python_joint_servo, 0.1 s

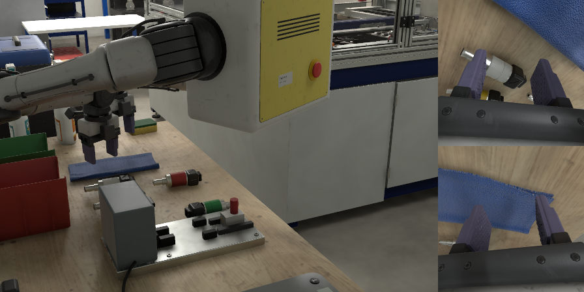R joints 57 14 -65 83 -119 101 62, 535 -36 88, -8 1 -100, -5 -100 0, 58. L joints 73 37 -97 116 67 -79 78, 432 117 88, 6 -3 -100, -7 -100 2, 58. Torso joints 457. Base. Camera -672 941 604, 61 -72 -35, -77 -64 -2
right.servo_j([0.998, 0.253, -1.142, 1.444, -2.085, 1.767, 1.087])
right.gripper.move(0.058)
left.servo_j([1.282, 0.644, -1.690, 2.026, 1.171, -1.377, 1.360])
left.gripper.move(0.058)
torso.move(0.457)
base.move(0.000, 0.000, 0.000)

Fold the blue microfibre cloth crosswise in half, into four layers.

right.servo_j([1.002, 0.159, -1.107, 1.313, -2.128, 1.772, 1.365])
left.servo_j([1.308, 0.542, -1.725, 1.988, 1.161, -1.364, 1.110])
